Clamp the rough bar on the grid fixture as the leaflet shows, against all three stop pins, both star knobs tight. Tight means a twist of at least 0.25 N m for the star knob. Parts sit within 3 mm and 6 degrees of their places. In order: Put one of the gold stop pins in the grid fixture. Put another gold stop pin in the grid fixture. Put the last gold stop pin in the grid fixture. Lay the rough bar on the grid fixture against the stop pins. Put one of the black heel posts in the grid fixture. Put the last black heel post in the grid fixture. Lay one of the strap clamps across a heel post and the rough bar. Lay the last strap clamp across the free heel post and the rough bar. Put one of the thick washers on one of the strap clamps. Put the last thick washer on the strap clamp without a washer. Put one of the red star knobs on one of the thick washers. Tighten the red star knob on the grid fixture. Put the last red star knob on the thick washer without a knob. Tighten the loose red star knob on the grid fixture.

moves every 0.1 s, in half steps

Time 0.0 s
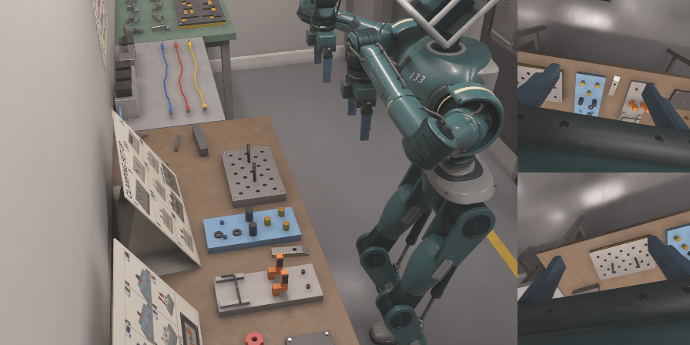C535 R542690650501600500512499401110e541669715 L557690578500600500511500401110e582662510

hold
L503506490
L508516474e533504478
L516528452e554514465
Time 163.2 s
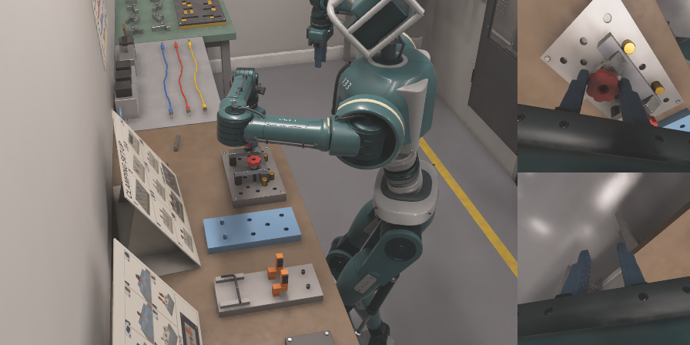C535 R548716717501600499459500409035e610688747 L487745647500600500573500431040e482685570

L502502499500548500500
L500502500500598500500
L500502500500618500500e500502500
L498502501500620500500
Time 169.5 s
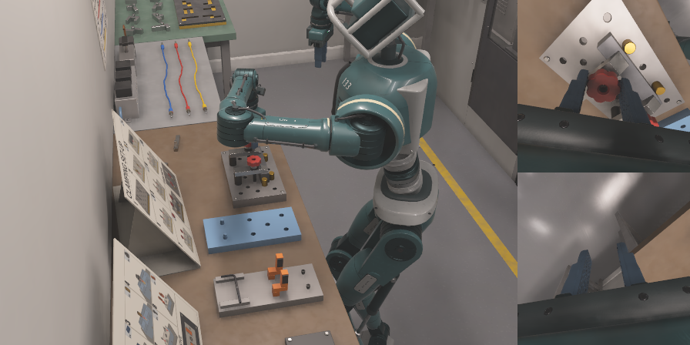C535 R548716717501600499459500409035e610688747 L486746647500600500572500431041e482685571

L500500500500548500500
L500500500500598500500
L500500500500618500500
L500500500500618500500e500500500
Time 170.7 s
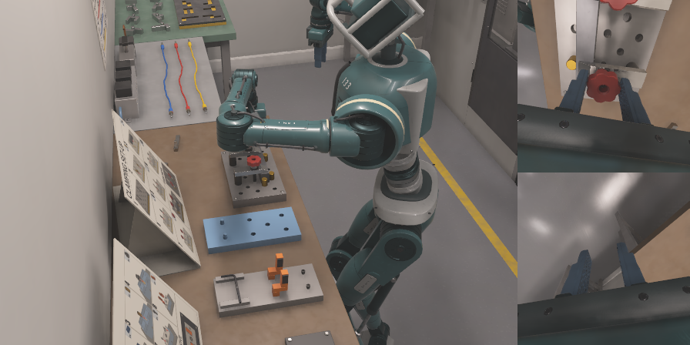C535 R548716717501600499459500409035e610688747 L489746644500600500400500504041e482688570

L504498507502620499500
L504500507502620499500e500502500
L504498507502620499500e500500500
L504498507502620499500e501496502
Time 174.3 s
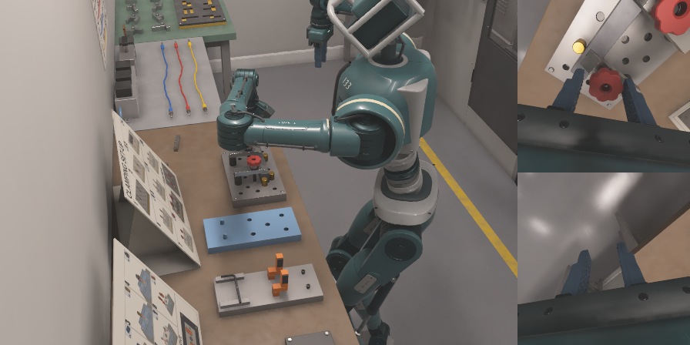C535 R548716717501600499459500409035e610688747 L489746646500600501425500434051e482688570

L500500500499380498500
L502500499500380500500
L500500500500382500500
L500498500500382500500e500496500
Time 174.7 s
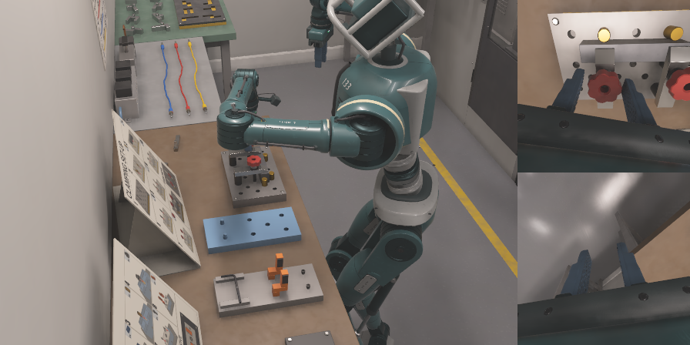C535 R548716717501600499459500409035e610689747 L488746647500600500503500400051e482687570

L500498500499380498500
L500500500500386500500
L498502501500414500500e501492502
L498500501500448500479
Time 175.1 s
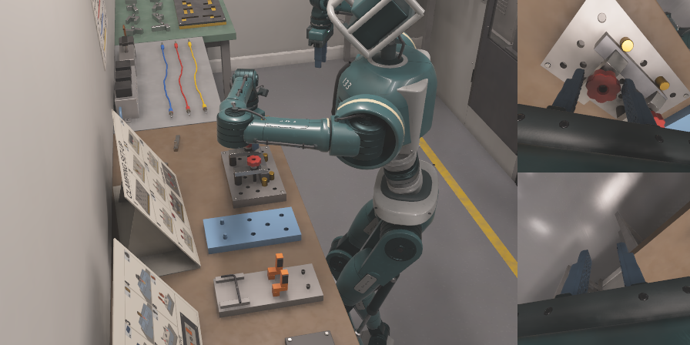C535 R548716717501600499459500409035e610688747 L487746647500600500568500427051e482686571

L500498500500476500500
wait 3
L500500500500500500500
hold
hold
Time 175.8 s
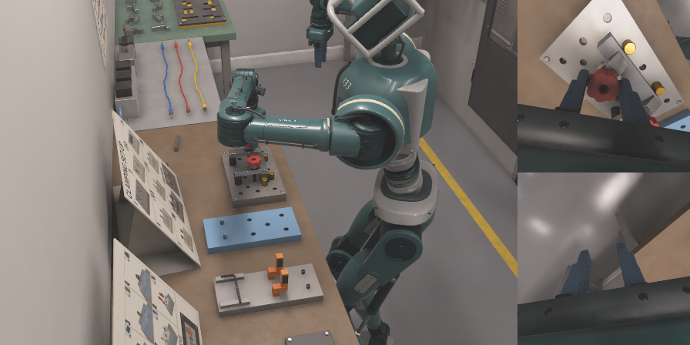C535 R548716717501600499459500409035e610688747 L487746647500600500573500431040e482685571

L500500500500548500500
L500500500500598500500
L500500500500618500500
L498500501500618500500e500500500
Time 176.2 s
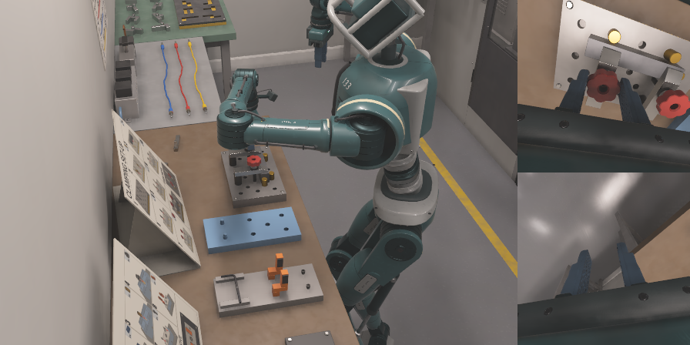C535 R548716717501600499459500409035e610688747 L488746647500600500514500401040e482687570

L498500501500618500500
L499500503500620500500
L499500504500620500500
L499500504502620499500e500502500
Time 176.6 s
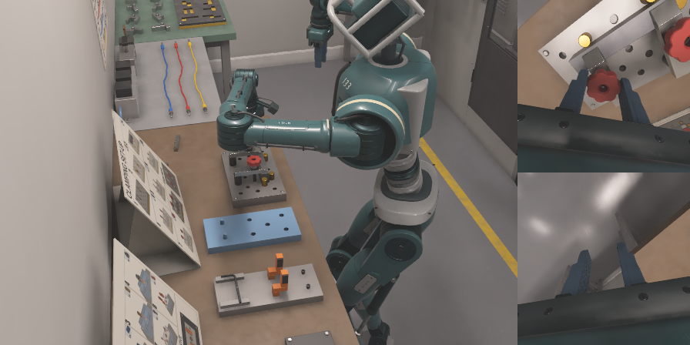C535 R548716717501600499459500409035e610688747 L489746646500600500433500425040e482688570

L500502506502620499500
L500502506502620499500
L503502508502620499500e501498502
L503502508502620499500
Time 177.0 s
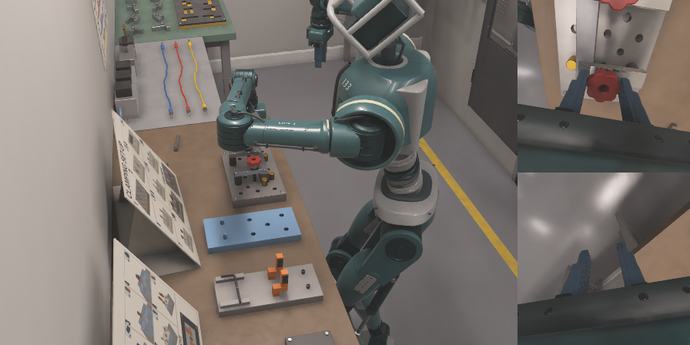C535 R548716717501600499459500409035e610689747 L489746644500600500400500503040e482688570

L503502508502620499500
L503502509502620499500
L505502509502620499500e500502506
L506502506502620499500e500498500
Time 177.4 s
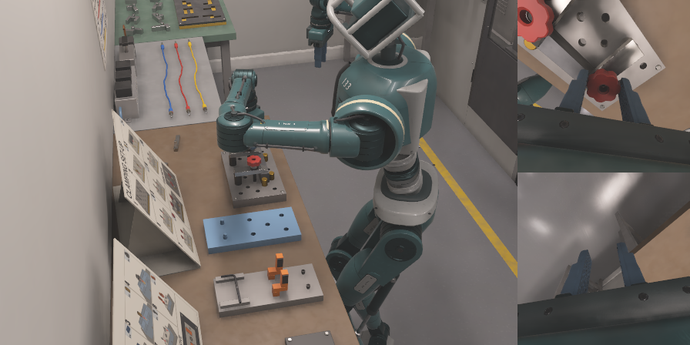C535 R548716717501600499459500409035e610688747 L488746643500600500439500579040e482688570

L508502506502620499500e500500500
L508502506502620499500e500504500
L510502505502620499500e500504500
L510500505502620499500e500502500
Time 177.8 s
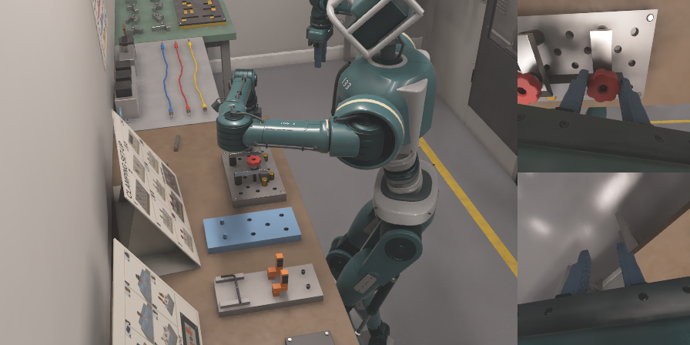C535 R548716717501600499459500409035e610688747 L486746643500600500521500598040e482688570

L510500503502620499500e500502500
L509500501502620499500e500500500
L508500499499620498500
L506500500499614498500
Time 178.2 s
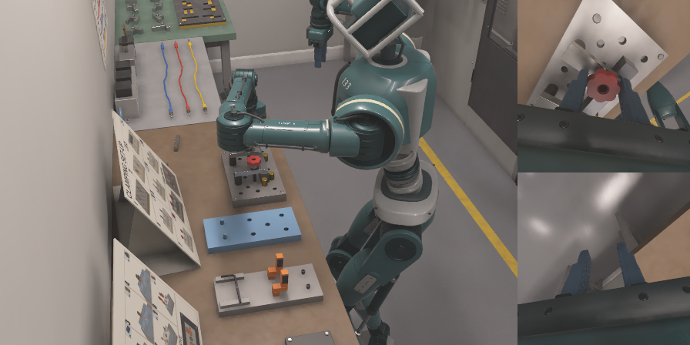C535 R548716717501600499459500409035e610688747 L485746645500600500588500547040e482688570

L506500500499586498500
L504500499500554500514
L504500499500526500511
hold
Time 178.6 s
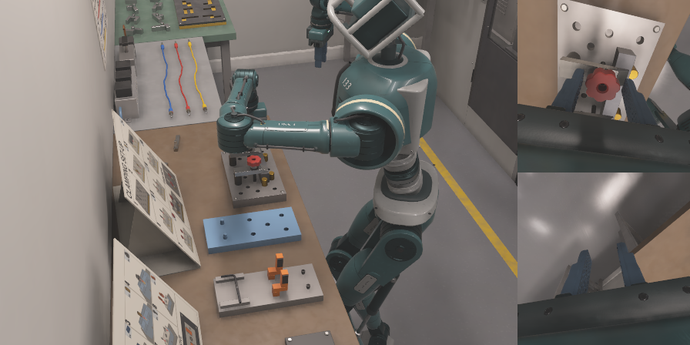C535 R548716717501600499459500409035e610688747 L486746645500600500599500514051e482689570

hold
L500502500499492498500
L500500500499452498500
L500500500500408500500e500496500
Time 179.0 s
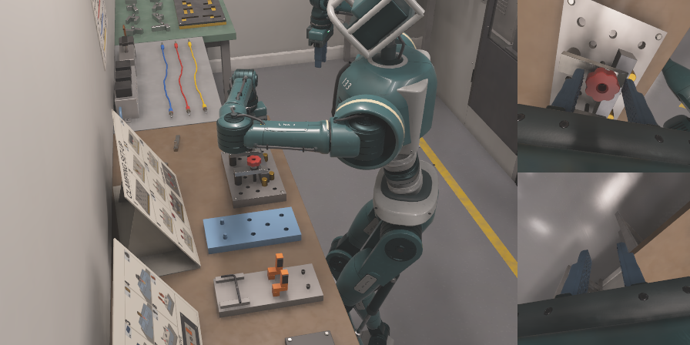C535 R548716717501600499459500409035e610688747 L486746645501600500593499537051e482690570

L500500500500386500500
L500500500500382500500e500496500
L500500500500380500500
L502500499500380500500e500498500
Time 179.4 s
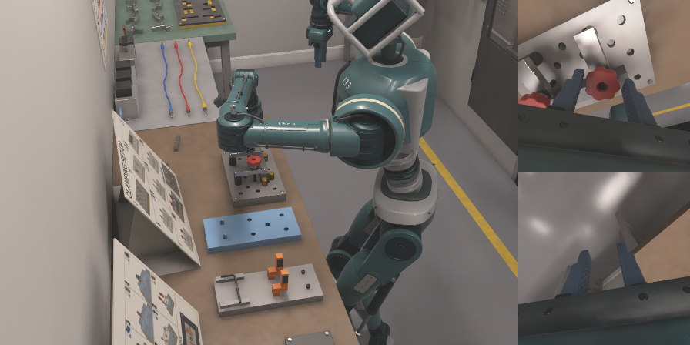C535 R548716717501600499459500409035e610688747 L487747644500600501532499595051e482689570

L502500499499380498500
L500500500499382498500e501492502
L500500500500382500500
L498500501500382500500
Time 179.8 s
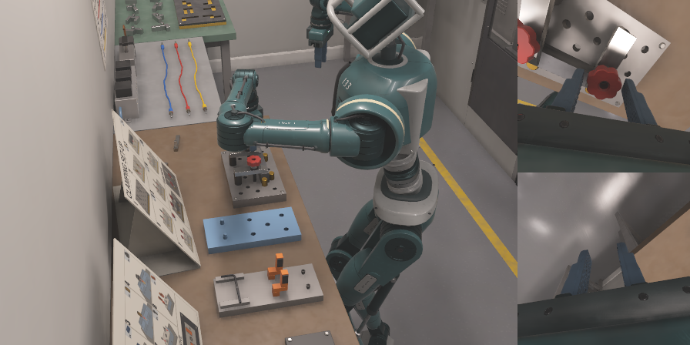C535 R548716717501600499459500409035e610688747 L489746644500600501448499586051e482688570

L499500498500380500500
L499500498499380498500e500498500
L500500500499382498500
L501500502500382500500
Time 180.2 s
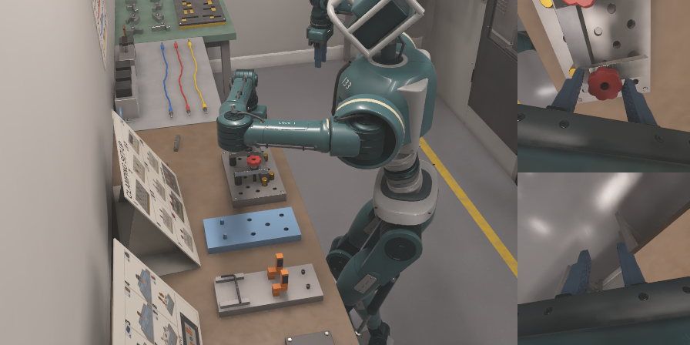C535 R548716717501600499459500409035e610688747 L489747645500600501401500515051e482688570

L501500502500380500500e501494502
L500500500500382500500
L499500498499382498500
L499500498499380498500
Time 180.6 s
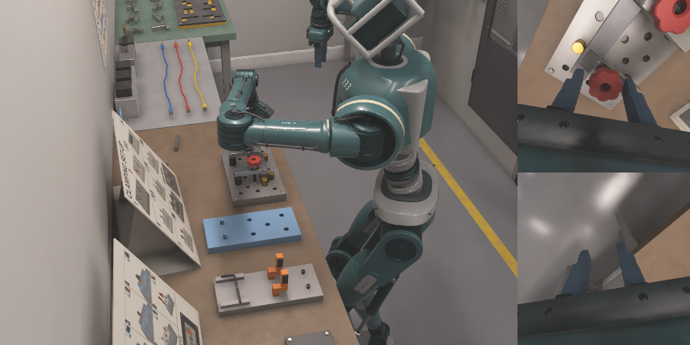C535 R548716717501600499459500409035e610689747 L489747646500600501425500434051e482688570

L500500500500380500500e500496500
L501498502500382500500
L501498502500382500500
L500500500499386498500e501492502
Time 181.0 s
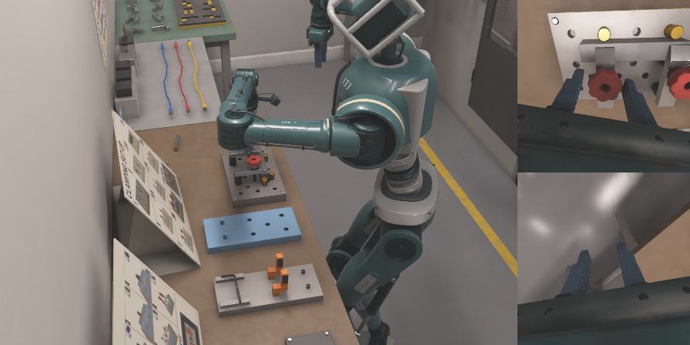C535 R548716717501600499459500409035e610688747 L488746647499600500502500400051e482687570

L500500500499414498500
L500500500500448500479
L500500500500476500500
hold
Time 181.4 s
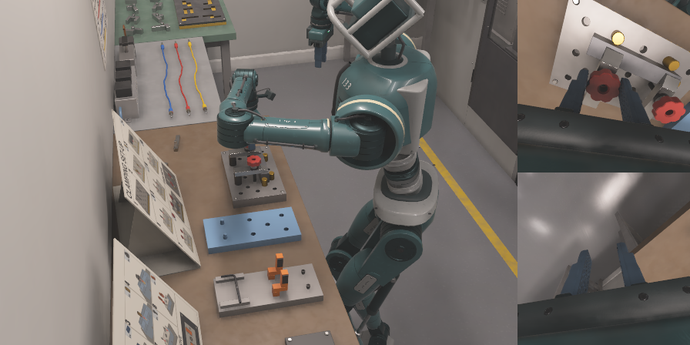C535 R548716717501600499459500409035e610688747 L487746647500600500536500407040e482686571

hold
hold
hold
L499502503501548502500
L499502503503596501500
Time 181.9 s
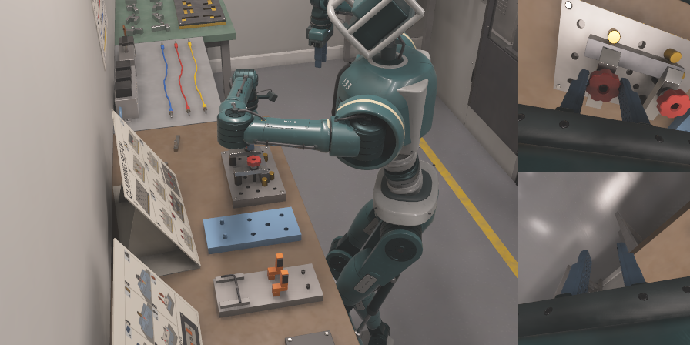C535 R548716717501600499459500409035e610688747 L488746647500600500514500401040e482687571

L499502503503616501500
L499500503503618501500e500498500
L497500503503618501500
L498500505502618499500
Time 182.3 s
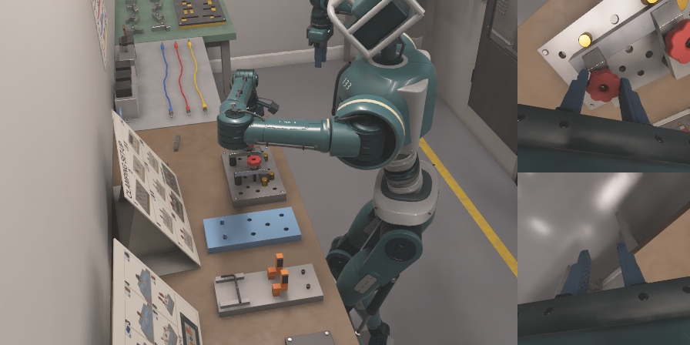C535 R548716717501600499459500409035e610688747 L489746646500600500435499424040e482687570

L498500505502618499500
L499500504502620499500e500500500
L499500504502620499500
L500500506502618499500
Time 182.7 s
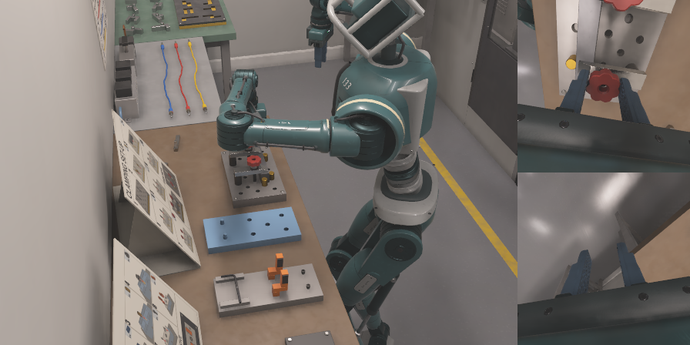C535 R548716717501600499459500409035e610688747 L489747644500600500400500500040e482688570

L502500506502618499500
L504500507502620499500e500502500
L504500507502620499500e500498500
L506500506501620497500e500500500
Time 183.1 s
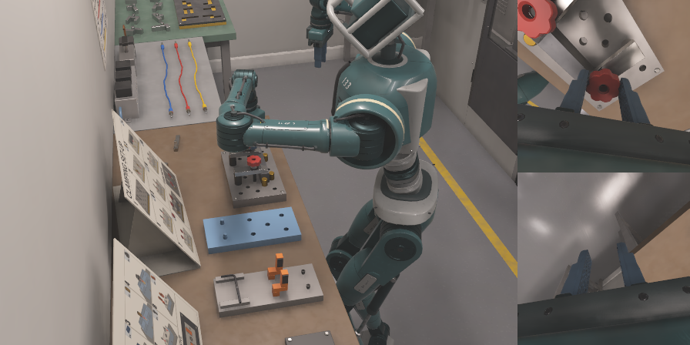C535 R548716717501600499459500409035e610688747 L488747643500600500434500575040e482688570

L506500504501620497500e500504500
L508500504501616497500
L508500504499606498500
L507500502499594498500
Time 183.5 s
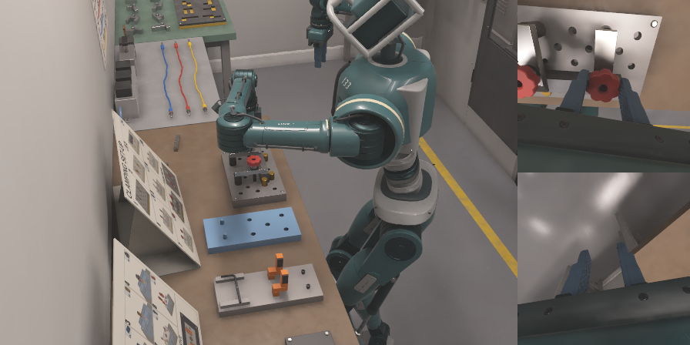C535 R548716717501600499459500409035e610688747 L486747643500600501507499600040e482689570

L509500501499582498500e501494502
L508500499499572498500
L508500499499564498500
L508500499499556498500
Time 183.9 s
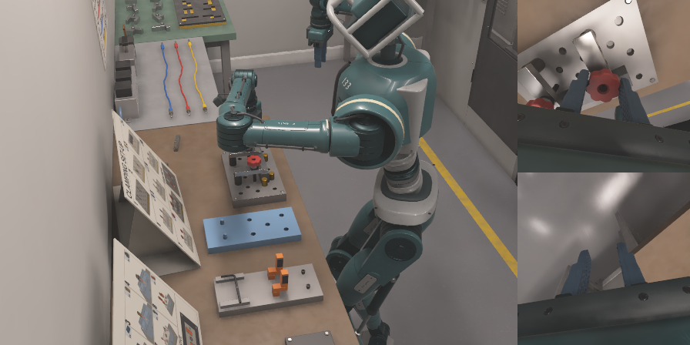C535 R548716717501600499459500409035e610688747 L486747644500600500552499585040e482688570

L508500499499546498500
L508500497500540500500
L508502497500536500500
L508502497499532498500
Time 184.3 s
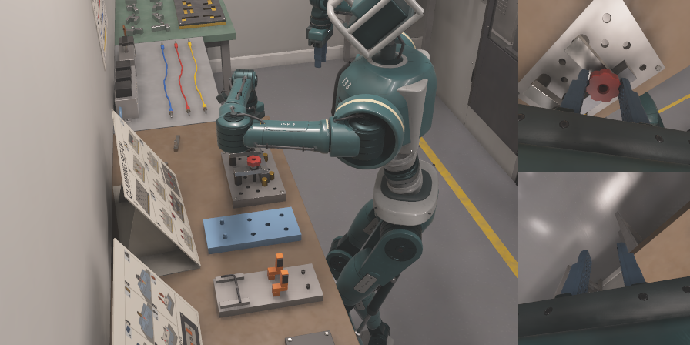C535 R548716717501600499459500409035e610688747 L486747644500600501571499571040e482689570

L508502497499522498500
hold
hold
L508502497499508498514
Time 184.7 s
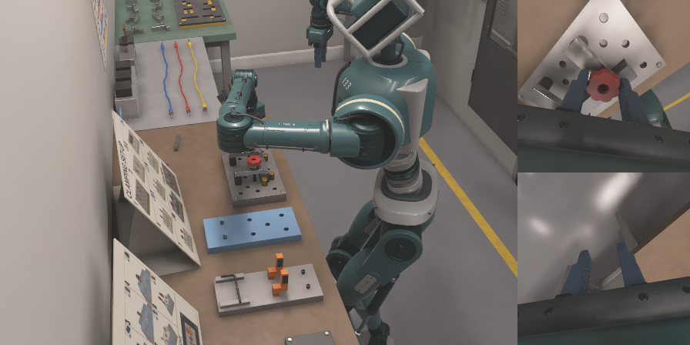C535 R548716717501600499459500409035e610688747 L486747644500600501574499568040e482689570

L508502497499508498511
hold
hold
hold
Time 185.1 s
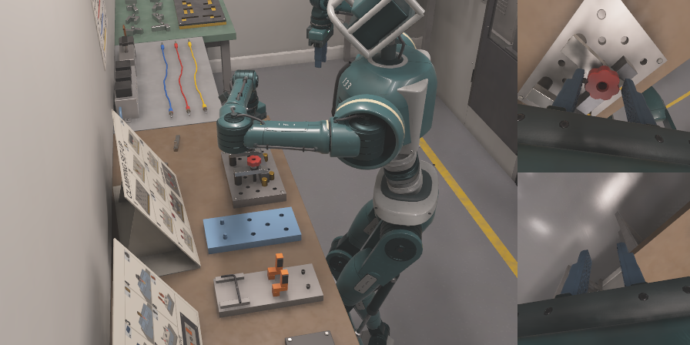C535 R548716717501600499459500409035e610688747 L486747644501600500576499565051e482689570

hold
L499478498
L501456496500500500529
L502436495
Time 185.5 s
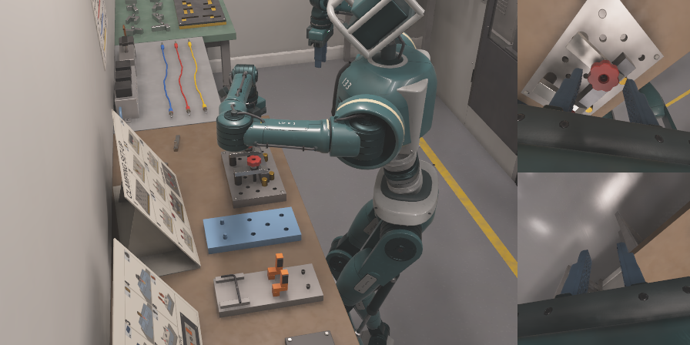C535 R548716717501600499459500409035e610688747 L487741643501600500576499565059e482687569

L508428493e502458495
L526428483e504452486
L549432471e504460480
L569444460e503470472
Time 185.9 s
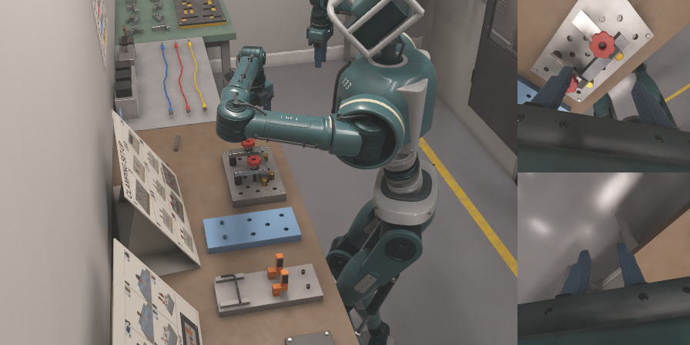C535 R548716717501600499459499409035e610688747 L494726639501600501576499565080e483679566

L577456453
L578470450
L572480452
L557486462
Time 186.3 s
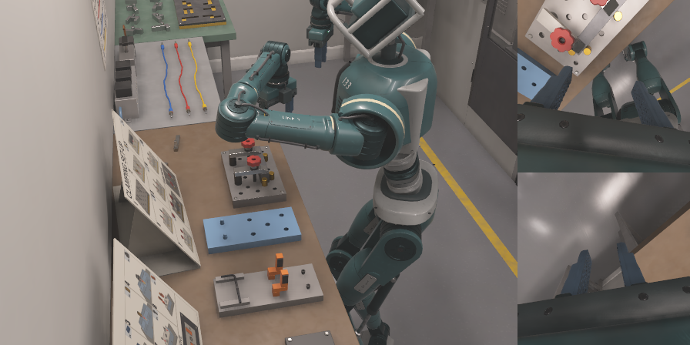C535 R548716717501600499459499409035e610688747 L509720629500600501576499565080e483674560

L539492472
L521496487
hold
hold
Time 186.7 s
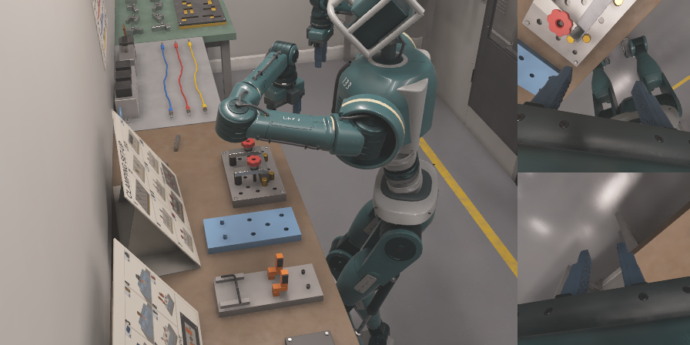C535 R548716717501600499459500409035e610688747 L513719626501600500576499565080e484674559

hold
hold
hold
hold
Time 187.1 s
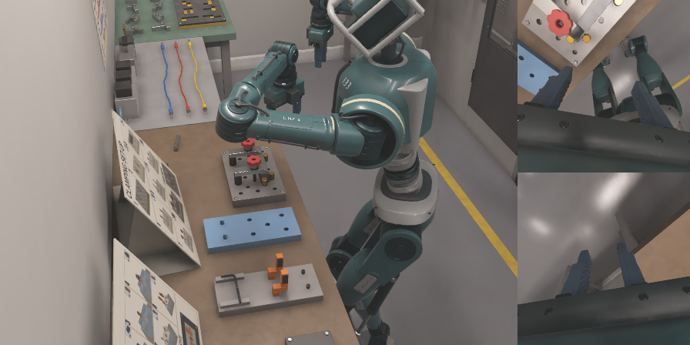C535 R548716717501600499459500409035e610688747 L513719626501600500576499565080e484674559

hold
hold
hold
hold
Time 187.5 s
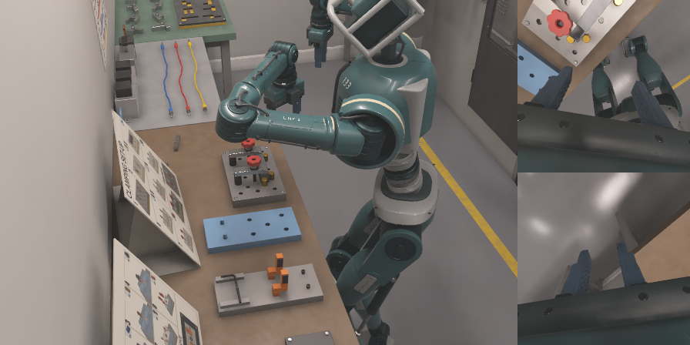C535 R548716717501600499459500409035e610688747 L513719626501600500576499565080e483674559

done
